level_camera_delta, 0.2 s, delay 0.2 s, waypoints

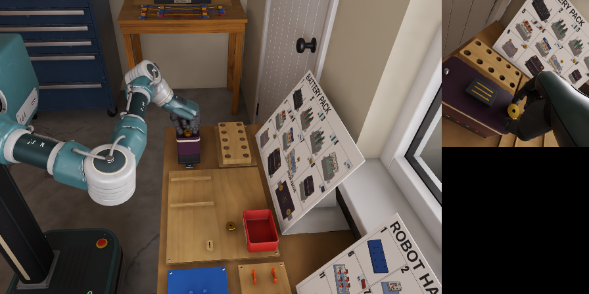R -87 638 815, 3 100 -1, 100 -3 10, 16, tips 16 26 124, 15 68 126, 6 45 69, -10 41 62, -22 40 56. Camera 758, 2 65 76, 100 -2 0

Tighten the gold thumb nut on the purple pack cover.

R500500499500500500489t483509500i516492500m500500500r500500500l500500500
